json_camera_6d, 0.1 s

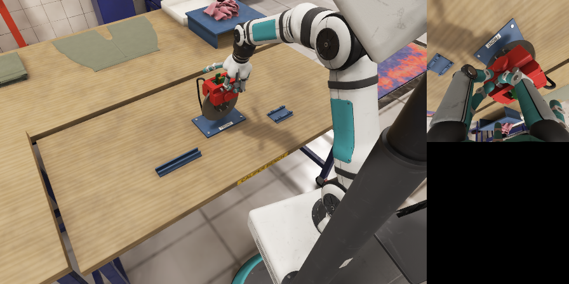R 72 -221 1106, -14 45 88, -49 -80 34, 157, tips 0 -26 146, 13 -5 147, 69 94 130, -69 95 130, -14 -5 147. Base. Camera 892, -2 -67 -74
{"arm": {"position": [0.072, -0.221, 1.106], "rotation": [-0.861, 0.382, -0.335, -0.488, -0.804, 0.338], "gripper": 0.157, "thumb": [0.000, -0.026, 0.146], "index": [0.013, -0.005, 0.147], "middle": [0.069, 0.094, 0.130], "ring": [-0.069, 0.095, 0.130], "little": [-0.014, -0.005, 0.147]}, "base": [0.000, 0.000, 0.000]}

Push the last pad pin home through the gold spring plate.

{"arm": {"position": [0.072, -0.222, 1.107], "rotation": [-0.861, 0.382, -0.334, -0.488, -0.805, 0.338], "gripper": 0.157, "thumb": [0.000, -0.026, 0.146], "index": [0.012, -0.003, 0.147], "middle": [0.068, 0.094, 0.130], "ring": [-0.069, 0.095, 0.129], "little": [-0.014, -0.005, 0.147]}, "base": [0.000, 0.000, 0.000]}
